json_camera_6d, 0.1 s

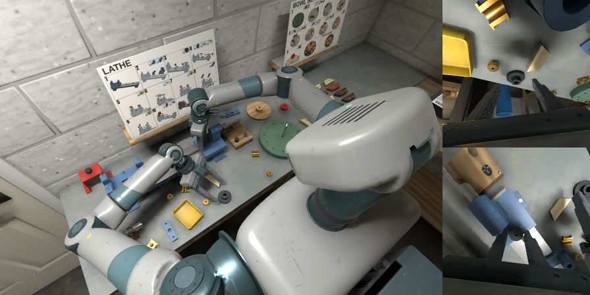R -84 -18 1028, -2 58 82, -20 80 -57, 40. L -19 172 939, 61 58 54, 26 -79 56, 80. Base. Camera 926, 1 -58 -82
{"right": {"position": [-0.084, -0.018, 1.028], "rotation": [0.980, 0.169, -0.101, -0.196, 0.798, -0.569], "gripper": 0.040}, "left": {"position": [-0.019, 0.172, 0.939], "rotation": [-0.747, 0.202, 0.634, 0.261, -0.787, 0.558], "gripper": 0.080}, "base": [0.000, 0.000, 0.000]}

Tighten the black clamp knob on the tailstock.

{"right": {"position": [-0.084, -0.018, 1.027], "rotation": [0.961, -0.216, 0.170, 0.275, 0.786, -0.554], "gripper": 0.040}, "left": {"position": [-0.018, 0.172, 0.939], "rotation": [-0.748, 0.202, 0.633, 0.261, -0.787, 0.559], "gripper": 0.080}, "base": [0.000, 0.000, 0.000]}
